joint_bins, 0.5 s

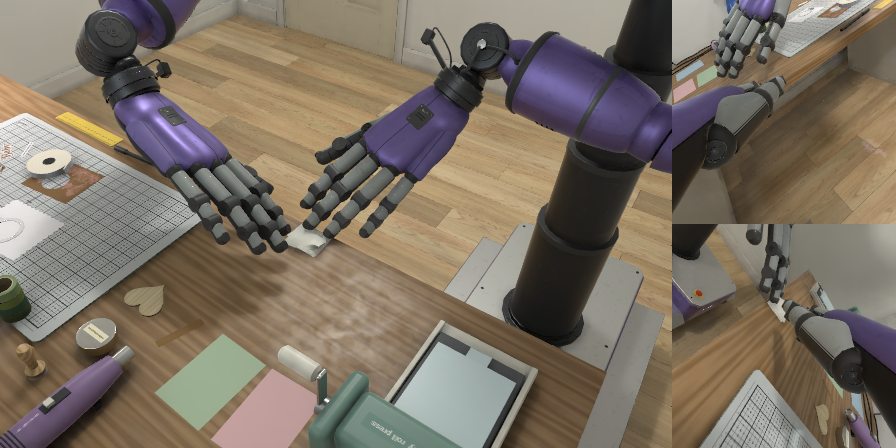R joints 17 58 -33 83 106 -63 -110, 625 -536 761, 29 11 -95, -15 99 7, 52, tips 97 182 130, 47 251 169, 7 269 178, -31 253 170, -70 215 149. L joints 23 -9 -93 90 -13 -79 87, 303 -353 731, -7 -24 -97, -97 26 0, 54, tips 97 -182 130, 47 -251 169, 8 -274 171, -31 -260 162, -69 -212 153. Torso joints 606. Camera 1086 92 1438, -61 -43 -67, -58 82 1

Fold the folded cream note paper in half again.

128 128 128 128 128 128 128 79 128 128 128 128 128 128 128 128 128 128 128 128 128 128 128 126 130 126 129 128 131 133 61 128 128 128 128 128 128 127 134 132 129 128 128 128 128 128 128
